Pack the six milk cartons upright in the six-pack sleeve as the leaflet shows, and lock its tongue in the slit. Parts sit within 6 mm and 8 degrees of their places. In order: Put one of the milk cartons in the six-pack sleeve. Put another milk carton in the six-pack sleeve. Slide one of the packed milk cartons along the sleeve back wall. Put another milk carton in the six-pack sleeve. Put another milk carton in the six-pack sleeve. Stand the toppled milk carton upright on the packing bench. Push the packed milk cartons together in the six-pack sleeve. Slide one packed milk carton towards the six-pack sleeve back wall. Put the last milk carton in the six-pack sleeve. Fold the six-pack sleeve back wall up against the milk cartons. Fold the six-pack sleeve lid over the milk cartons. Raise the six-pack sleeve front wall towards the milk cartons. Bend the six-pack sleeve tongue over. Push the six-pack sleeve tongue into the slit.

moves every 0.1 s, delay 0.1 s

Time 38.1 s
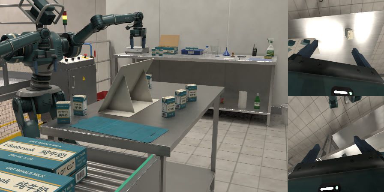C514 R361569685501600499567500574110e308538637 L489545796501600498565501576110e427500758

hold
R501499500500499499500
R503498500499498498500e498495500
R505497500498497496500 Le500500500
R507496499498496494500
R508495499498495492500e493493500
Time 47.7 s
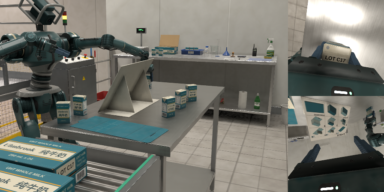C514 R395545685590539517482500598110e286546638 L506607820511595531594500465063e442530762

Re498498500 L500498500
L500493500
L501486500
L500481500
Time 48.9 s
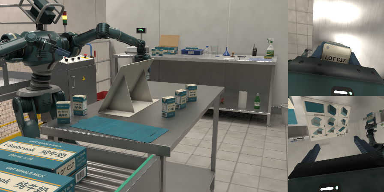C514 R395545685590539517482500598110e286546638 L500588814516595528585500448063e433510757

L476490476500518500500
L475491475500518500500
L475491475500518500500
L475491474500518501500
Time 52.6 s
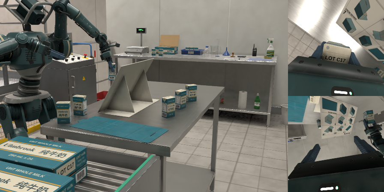C514 R396545649588539527471500596110e294546590 L452577740532595503506501400063e379475717

B523461516
B522461516
B522461516
B522462516
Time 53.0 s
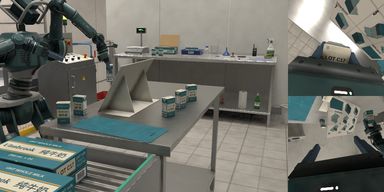C514 R398545634587539531467500594110e298546570 L449577727532595504511501401063e378475701

B521464515
B520466514
B518468513
B517470512
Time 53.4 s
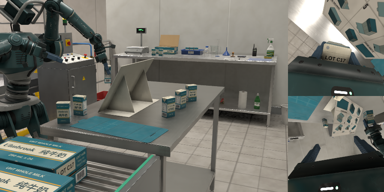C514 R400545620585539534463500593110e304546552 L448577715532595506515501401063e377475686

B516473511
B514476510
B512479509
B510483507
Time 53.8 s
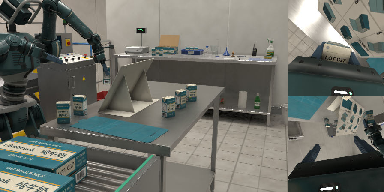C514 R402545610584540537460500592110e308546539 L447577707532595507518501402063e377475676

B508486506
B506490504
B504493503
hold
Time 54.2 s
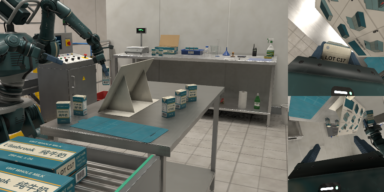C514 R404545606584539538459500591110e310546534 L446577703532595507519501402063e378475671

hold
B500499500
B501498501
B502497501
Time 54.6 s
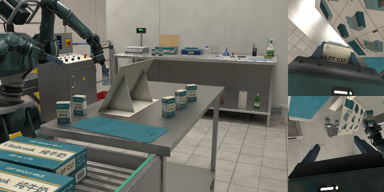C514 R403545606584539538458500591110e310546533 L446577703532595507519501402063e377475671

B502496501
B502495502
B503495503
B504494503
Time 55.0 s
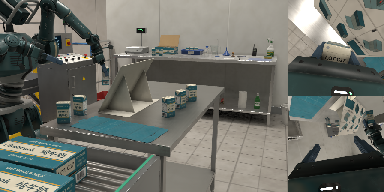C514 R404545604583539539458500591110e310546532 L446577702532595507520501402063e377475670

B504494502
B504493502
B504492503
B504492504
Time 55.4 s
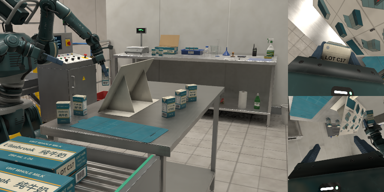C514 R405545601583539539457500590110e312546527 L446577699532595507521501402063e378475666

B505492504
B505491503
B505490503
B505490504
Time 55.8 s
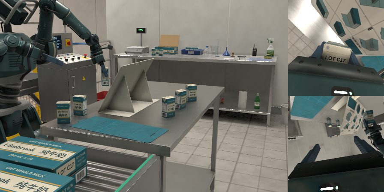C514 R405545598583540540456500590110e314546523 L446577696532595508522501402063e378475662

B505491504
B506491504
B506491504
B506490504
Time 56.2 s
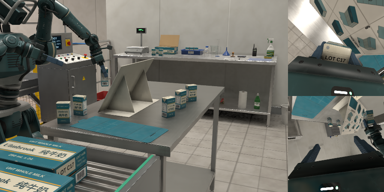C514 R406545595582539541455500589110e315546520 L446577694532595508523501403063e378475659

B505490504
B505491504
B505491504
B505492503
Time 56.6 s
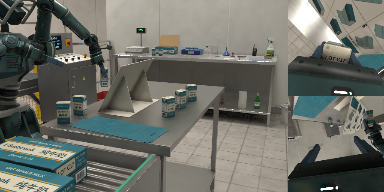C514 R407545591582539542454500589110e317546514 L446577690531595508524501403063e378475655

B504492503
B504492503
B504493503
B504494503
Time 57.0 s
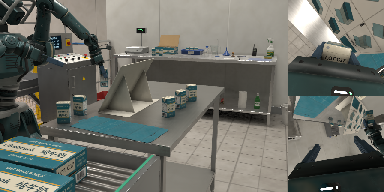C514 R408545588581539543453500588110e319546510 L445577688531595509525501403063e379475651

B503494502
B503494502
B502496502
B502497502
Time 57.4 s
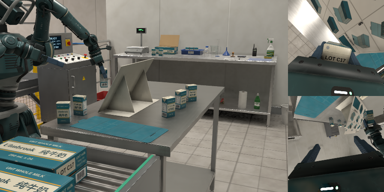C514 R409545586581539543453500588110e320546508 L445577686531595509526501403063e379475650

B502497501
hold
hold
hold
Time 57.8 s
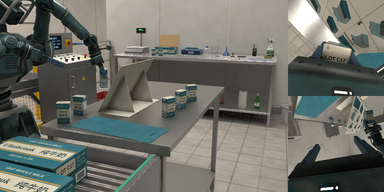C514 R409545585581539544453500588110e320546507 L445577685531595509526501403063e379475648

hold
hold
hold
hold
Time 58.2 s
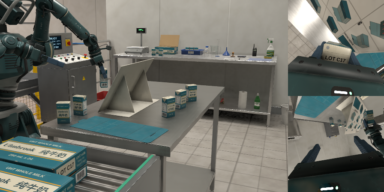C514 R409545585581539544453500588110e320546507 L445577685531595509526501403063e379475648

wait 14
R502503500500502501500
R505507501500504503500
R509511502500505505500
R512514503500507507500
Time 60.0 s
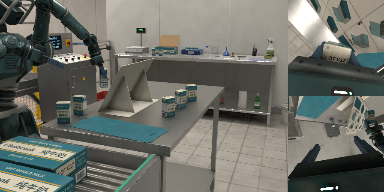C514 R410547585581542541456498590110e325547508 L445577685531595509526501403063e379475648

R514517503500509509500
R517520504500511510497
R519523504501513511500
R520525505501514512500
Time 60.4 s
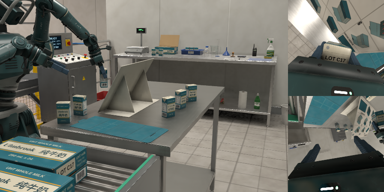C514 R417555587580552529469493595107e338549512 L445577685531595509526501403063e379475648

R520525505500514512500
R520525505500513512500
R519525505500513513500
R518525505500513513497
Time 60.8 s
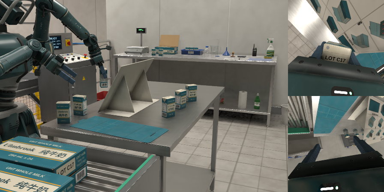C514 R426565590573566514490489599107e353550520 L445577685531595509526501403063e379475648

R518525505500514512507
R519525505501514512500
R518525505501513512500
R517525505500513512500
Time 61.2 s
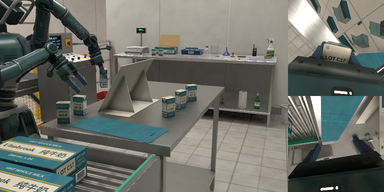C514 R434576592561579501513489599104e365551531 L445577685531595509526501403063e379475648

R518524506500513512500
R518523506500513512497
R517522506501513512500
R515520505501512511500
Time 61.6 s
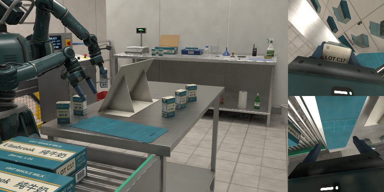C514 R440585594547588491531493595101e372552540 L445577685531595509526501403063e379475648

R513518505500510509500
R510514504500508507500
R508510503500506505500
R505507501500504503500
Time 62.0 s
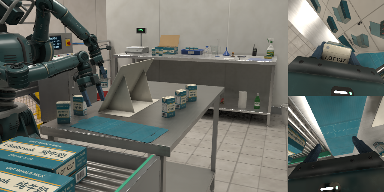C514 R447593597531594485547498588101e379552552 L445577685531595509526501403063e379475648

R503504500500502502500
hold
R500500500
hold
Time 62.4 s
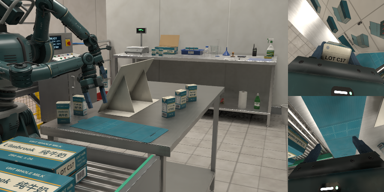C514 R448595597528595484549500587101e379552554 L445577685531595509526501403063e379475648

R501501500
R505508500
R510516500
R516525501
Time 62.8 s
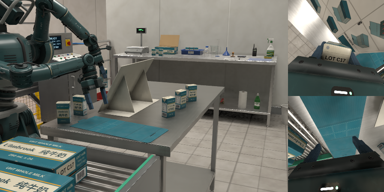C514 R449597597528595484549500587101e380553554 L445577685531595509526501403063e379475648

R519531502500501499500
R519534501
R518534499
R513530499
